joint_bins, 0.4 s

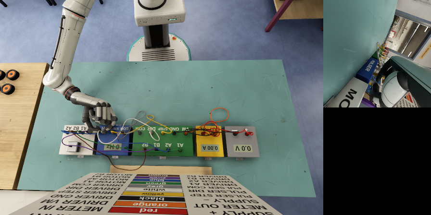R joints 37 62 60 -70 -92 6, 838 -259 78, 95 13 -28, -14 99 -1, 2, tips 27 50 155, 26 82 156, 10 63 91, -14 60 81, -31 58 73. Torso joints 495. Base. Camera 984 14 774, -32 -2 -95, 8 100 -5

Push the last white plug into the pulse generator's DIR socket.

128 127 128 128 128 129 7 128 128 128 128 128 128 128 128 128 128 128 128 128 128 128 128 128 128 128
